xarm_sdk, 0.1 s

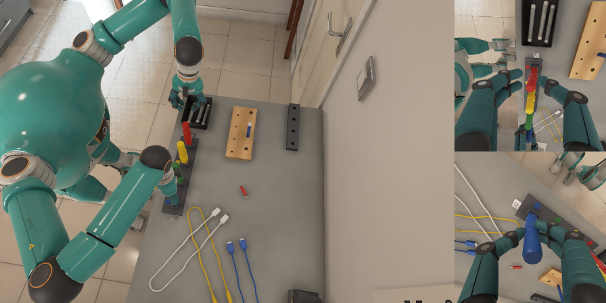R 439 -169 115, 0 1 -100, -61 80 1, 15, tips 0 -16 144, 12 15 145, -12 18 146. L 438 101 198, -12 0 -99, 99 1 -12, 24, tips 0 21 146, 12 -20 146, -12 -21 146. Base. Camera 639 -433 948, -6 46 -89, 99 15 2
right.set_servo_cartesian([439.1, -168.7, 114.7, 179.6, 0.0, -142.8])
right.set_gripper_position(102)
right.move_thumb(0.0, -16.1, 144.3)
right.move_index(11.5, 14.7, 145.3)
right.move_middle(-11.5, 17.5, 146.1)
left.set_servo_cartesian([437.9, 101.3, 198.0, -172.9, -0.1, 90.3])
left.set_gripper_position(165)
left.move_thumb(0.0, 21.1, 145.5)
left.move_index(11.5, -20.4, 146.2)
left.move_middle(-11.5, -20.5, 146.2)
base.move(0.0, 0.0, 0.0)

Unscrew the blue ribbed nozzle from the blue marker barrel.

right.set_servo_cartesian([439.8, -168.1, 114.7, 180.1, 0.0, -115.3])
right.set_gripper_position(2)
right.move_thumb(0.0, 3.9, 134.4)
right.move_index(11.5, 0.8, 139.5)
right.move_middle(-11.5, -1.3, 138.3)
left.set_servo_cartesian([437.9, 101.3, 198.4, -172.9, -0.1, 90.4])
left.set_gripper_position(166)
left.move_thumb(0.0, 21.4, 145.6)
left.move_index(11.5, -20.7, 146.0)
left.move_middle(-11.5, -20.4, 146.2)
base.move(0.0, 0.1, 0.0)
